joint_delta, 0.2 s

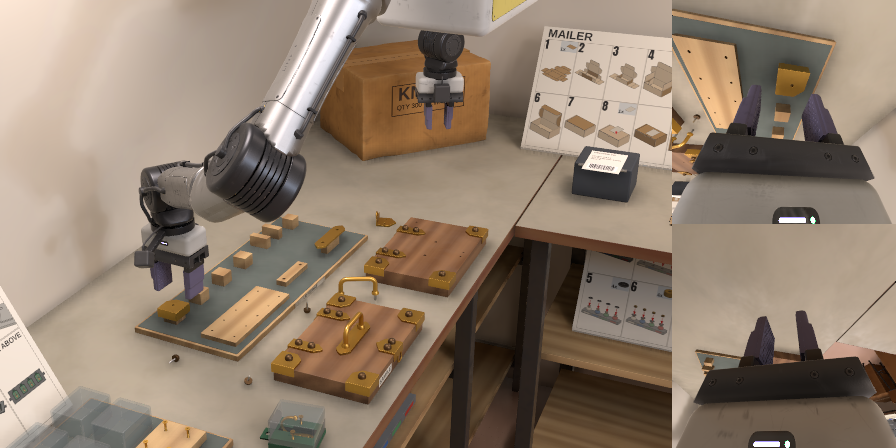R joints 29 80 -93 122 36 -48 -55, 197 -399 948, 0 0 -100, -86 -50 0, 30. L joints 5 47 -41 97 40 -72 -57, 348 342 877, -1 0 -100, 100 -1 -1, 52. Torso joints 586. Base. Camera -539 1464 1648, 42 -80 -43, -89 -46 -1

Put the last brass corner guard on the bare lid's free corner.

L505502505487510503495500 B500500500
